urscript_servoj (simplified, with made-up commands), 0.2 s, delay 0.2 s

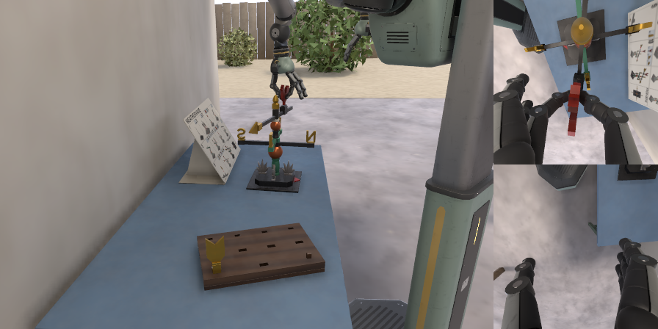R joints 134 62 -130 115 -82 17 97, 459 -372 453, 0 0 -100, 76 65 0, 126, tips 0 -75 145, 23 74 147, 0 74 147, -23 74 147. L joints 102 3 -117 74 -66 23 5, 567 -6 331, -7 -4 -100, 92 38 -8, 3, tips 0 12 144, 23 -78 145, 0 -9 147, -23 -78 145. Torso joints 900. Base. Camera -438 1051 609, 71 -60 -36, -65 -76 -2
right: servoj([2.3385, 1.0748, -2.2666, 2.0029, -1.4327, 0.3040, 1.6958])
right: rq_move(0)
right: set_thumb([0.000, -0.075, 0.145])
right: set_index([0.023, 0.074, 0.147])
right: set_middle([0.000, 0.074, 0.147])
right: set_ring([-0.023, 0.074, 0.147])
left: servoj([1.7737, 0.0530, -2.0400, 1.2901, -1.1581, 0.3973, 0.0857])
left: rq_move(249)
left: set_thumb([0.000, 0.012, 0.144])
left: set_index([0.023, -0.078, 0.145])
left: set_middle([0.000, -0.009, 0.147])
left: set_ring([-0.023, -0.078, 0.145])
set_torso([0.900])
set_base([0.000, 0.000, 0.0000])

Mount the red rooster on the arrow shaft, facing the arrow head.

left: servoj([1.7866, 0.0429, -2.0531, 1.3196, -1.1471, 0.4041, -0.0008])
left: rq_move(255)
left: set_thumb([0.000, -0.006, 0.136])
left: set_middle([0.000, 0.019, 0.131])
set_base([0.000, 0.000, -0.0001])
